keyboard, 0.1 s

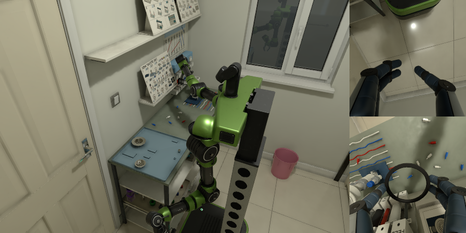R 100 902 1895, 1 100 -3, -66 -1 -75, 85, tips 0 -52 145, 12 50 146, -12 49 147. L -53 1305 623, 0 100 0, 68 0 -73, 26, tips 0 22 146, 12 -21 146, -12 -21 146. Base. Camera 1980, 0 56 83, 100 0 0

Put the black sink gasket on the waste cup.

R> d1 r1 w2 x15 L> x1
